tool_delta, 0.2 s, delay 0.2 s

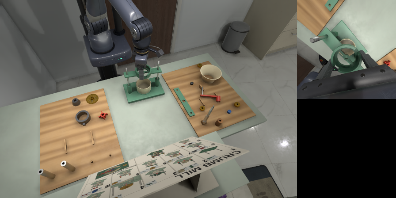R -26 583 581, 0 100 0, -13 0 -99, 79. Base. Camera 1582, 0 82 58, 100 0 0

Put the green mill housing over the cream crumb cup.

R500500544500500500494 B500500500
